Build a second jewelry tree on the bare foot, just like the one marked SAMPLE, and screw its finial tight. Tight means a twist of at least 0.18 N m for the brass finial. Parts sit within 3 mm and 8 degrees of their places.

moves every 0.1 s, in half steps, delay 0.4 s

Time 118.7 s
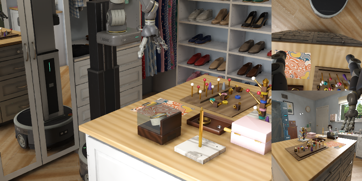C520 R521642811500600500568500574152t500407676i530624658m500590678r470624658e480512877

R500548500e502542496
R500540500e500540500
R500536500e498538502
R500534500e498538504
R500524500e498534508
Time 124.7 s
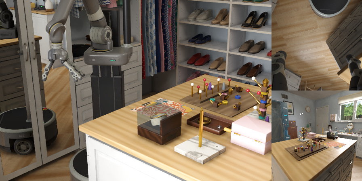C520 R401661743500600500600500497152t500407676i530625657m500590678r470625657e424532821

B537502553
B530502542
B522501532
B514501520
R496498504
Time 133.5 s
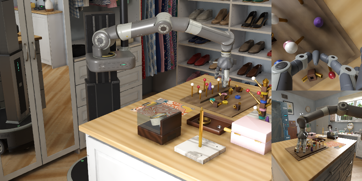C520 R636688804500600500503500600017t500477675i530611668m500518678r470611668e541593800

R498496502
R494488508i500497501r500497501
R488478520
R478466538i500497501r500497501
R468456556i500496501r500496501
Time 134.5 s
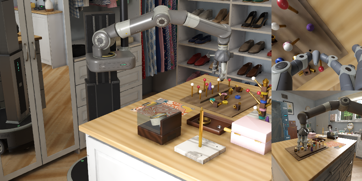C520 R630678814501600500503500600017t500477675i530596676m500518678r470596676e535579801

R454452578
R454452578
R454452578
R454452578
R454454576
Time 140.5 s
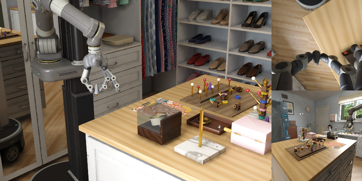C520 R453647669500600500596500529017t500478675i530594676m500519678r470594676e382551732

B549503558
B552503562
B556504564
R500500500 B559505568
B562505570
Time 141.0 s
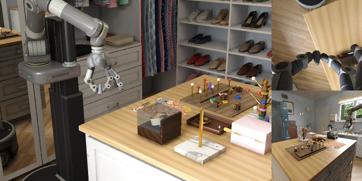C520 R457647669500600500590500544017t500478675i530594676m500519678r470594676e377551719

B564505570
R500500500 B567506572
B569506574
B571506573
B572506574
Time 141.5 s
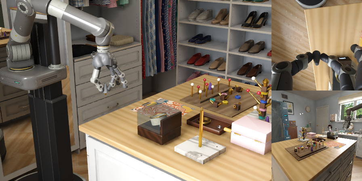C520 R464647672500600500574500567017t500478675i530594676m500519678r470594676e374551700

B573506575
B573506575
B573507576
B573507576
B573506573
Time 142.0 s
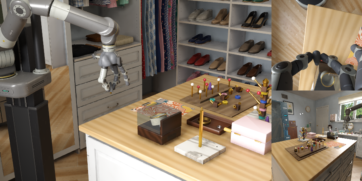C520 R470647676500600500554500584017t500478675i530594676m500519678r470594676e375551677

B572506571
B571506572
B569506571
B567505569
B565505566
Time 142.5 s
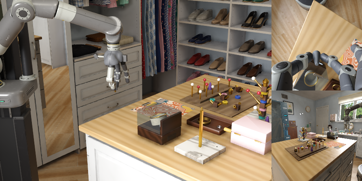C520 R474647681500600500527500596017t500478675i530594676m500519678r470594676e384551654

B563505563
B560504559
B556504555
B553503552
B550503548
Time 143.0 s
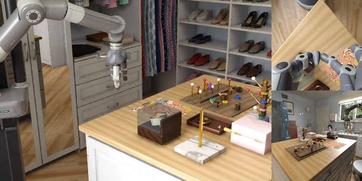C520 R477647688500600500496500600017t500478675i530594676m500519678r470594676e398551636

B545502544
R500498500 B541502539
B538502535
B533501531
R500500498 B528501525
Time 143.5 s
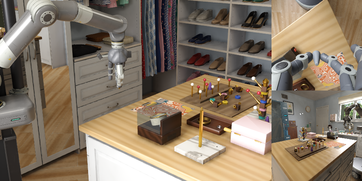C520 R478647693500600500477500597017t500478675i530594676m500519678r470594676e412551625

B524501521
B519500515
R502500498 B513500510
B508500508
B504500505
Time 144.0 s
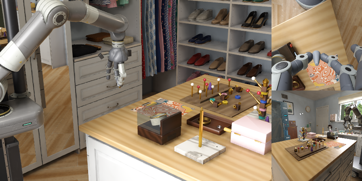C520 R478647696500600500463500593017t500478675i530594676m500519678r470594676e421551620

B505500505
B513500510
B523501515
B533501517
B543501519
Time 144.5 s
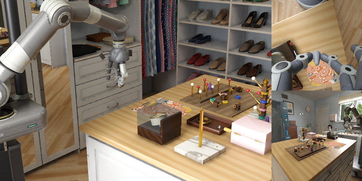C520 R479647695500600500461500592017t500478675i530594676m500519678r470594676e424551618

R500500498 B551501525
B557501530
B561501534
B564502537
B566502539
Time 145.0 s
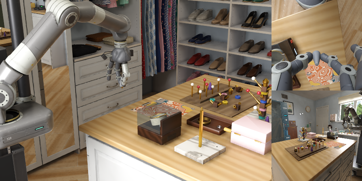C520 R483647693500600500453500588017t500478675i530594676m500519678r470594676e436551610

B566502537
B563501536
B559501535
B554501533
B546501529
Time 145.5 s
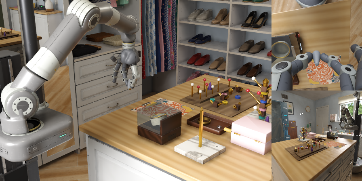C520 R495647685500600500440500580017t500478675i530594676m500519678r470594676e460551597

B537501523
B528500517
R498498500 B519500510
B508500506
hold
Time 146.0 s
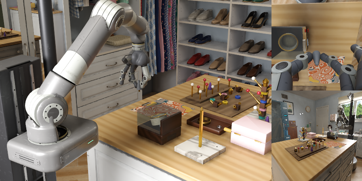C520 R504647681500600500431500572017t500478675i530594676m500519678r470594676e479551589

hold
hold
hold
hold
hold
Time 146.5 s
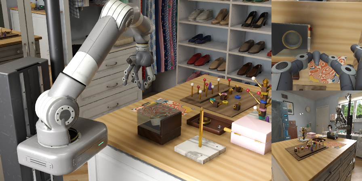C520 R506647680500600500430500571017t500478675i530594676m500519678r470594676e483551587

R502492498500506500500 B500500500
R508486494500514500500
R518484486500522500500
R526488478500528500500
R534494472500534500500
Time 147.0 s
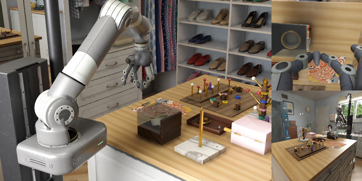C520 R506646680500600500431500572017t500478675i530594676m500519678r470594676e482551588

R538500470500538500500
R536504472500538500500
R534506472498538500500
R534506472498538498500
R534506474500538498500
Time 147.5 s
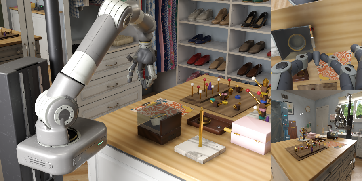C520 R513644675500600500451500587017t500478675i530594676m500519678r470594676e482548584

R532508474500536500500
R532508474500536500500
R534508476500538498500
R532508476500538498500
R530510474500538500500
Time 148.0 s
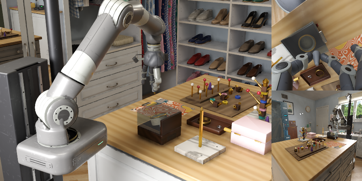C520 R523646667501600499486501599017t500478675i530594676m500519678r470594676e483548582

R530510474500538500500
R530510476500536498500
R530510478500536498500
R530510478500538500500
R530510476500538500500
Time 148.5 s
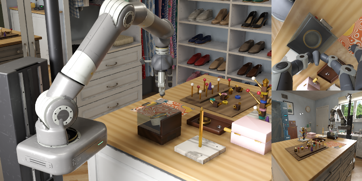C520 R532649660501600499526501597017t500478675i530594676m500519678r470594676e485548580

R528510476502538498500
R528510476500538498500
R528508478500536498500
R530510478500536498500
R530512476500538500500
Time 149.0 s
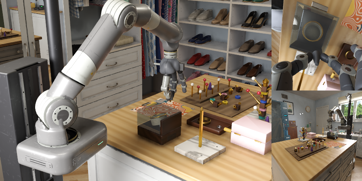C520 R540652654501600498556501583017t500478675i530594676m500519678r470594676e486549579

R528512476500538500500
R528510478502538498500
R528510478502538498500
R528510478500536498500
R528512478500536498500
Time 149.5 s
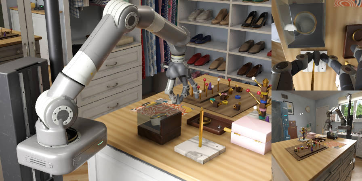C520 R549655648501600498584500554017t500478675i530594676m500519678r470594676e488550579

R528512478500538498500
R528512476500538500500
R528512478502538500500
R530514478500538498500
R528514478500536498500
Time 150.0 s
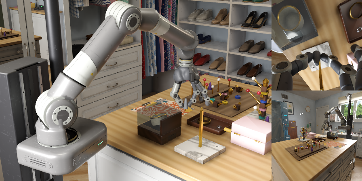C520 R556658642502600498597499524017t500478675i530594676m500519678r470594676e490552579

R526514478500536498500
R528514476500538498500
R530514478502538498500
R530514478502538498500
R530516476500538498500
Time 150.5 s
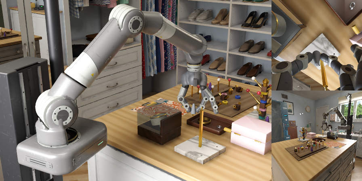C520 R564662636502600498599498488017t500478675i530594676m500519678r470594676e493555580

R528518478500536498500
R528518478500536498500
R528518476500538498500
R528520478502538498500
R530522478502538498500
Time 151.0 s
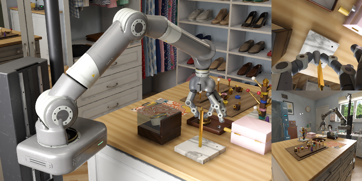C520 R573667630502600497586497450017t500478675i530594676m500519678r470594676e496559581

R528524478500538498500
R528528478500536498500
R526530480500536498500
R524534480500538498500
R518538484502536498500
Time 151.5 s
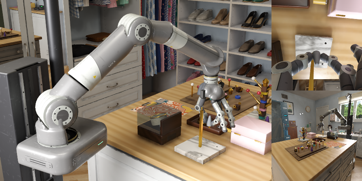C520 R582673623502600497562496421017t500478675i530594676m500519678r470594676e501564582

R514538490502534496500
R508536492500528498500
R502530496500518498500
R500524498500508498500
R500512500
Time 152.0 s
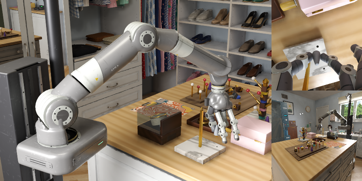C520 R587681619502600497534496406017t500478675i530594676m500519678r470594676e505571584

hold
hold
hold
R498502498500502502500
R496506498
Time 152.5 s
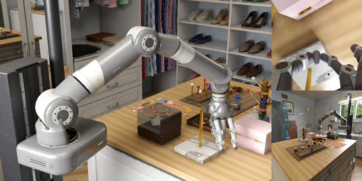C520 R588688619503600497523496403017t500478675i530594676m500519678r470594676e506573585

R498510500500502502500
R498510500
R500510500t500505499m500490496
R500508498
R500508498
R500506500
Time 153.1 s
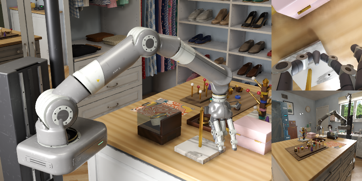C520 R588690619501600497521496402017t500478675i530594676m500519678r470594676e507575585

R500504500
hold
hold
hold
R500504498506500500500
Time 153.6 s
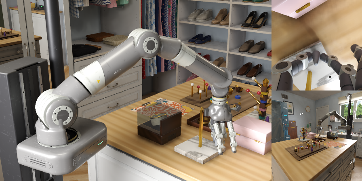C520 R588692618501600497521496402017t500478676i530594676m500518678r470594676e507576585

R500508496510500502500
R500508496
R500506500
hold
Rt500504498m500493497
Rt500501499m500498499
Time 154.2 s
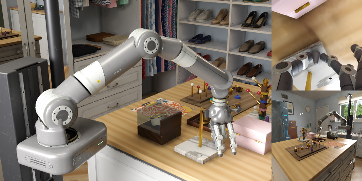C520 R588693618501600501521501402017t500478676i530594676m500518678r470594676e508575583

Rt500499500m500501500
Rt500498500m500502500
Rt500496500m500503500
Rt500495500m500504500
Rt500493500i500514493m500507500r500514493
Rt500496500i500520489r500520489
